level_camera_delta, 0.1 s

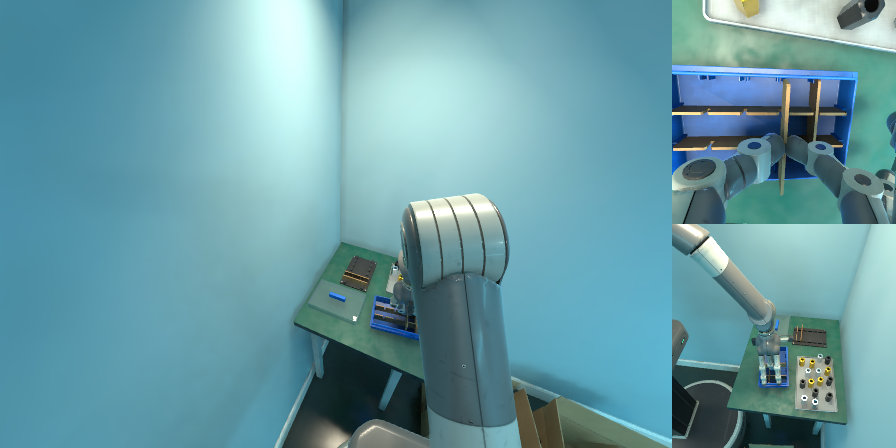R 264 758 452, 13 99 5, 95 -11 -28, 0, tips 0 -11 175, 30 100 175, 0 9 178, -30 103 174. Base. Camera 1637, 0 62 79, 100 0 0

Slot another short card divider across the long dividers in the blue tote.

R499506498500500501500t500510496i500500500m500483493r500505497 B500500500
